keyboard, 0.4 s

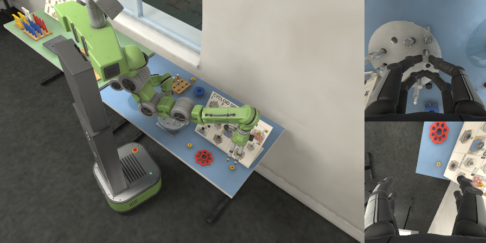R 309 1117 733, 0 100 0, 43 0 90, 126, tips 18 -74 147, 18 74 147, -18 74 147, -18 -74 147. L -53 1349 1186, 0 100 0, -64 0 77, 7, tips 18 12 146, 18 -11 146, -18 -5 145, -18 4 145. Base. Camera 1462, 3 78 63, 100 -4 0

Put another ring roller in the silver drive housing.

L> a2 q1 thumb 0 24 13 index 0 -37 22 middle 0 -33 22 ring 0 33 22
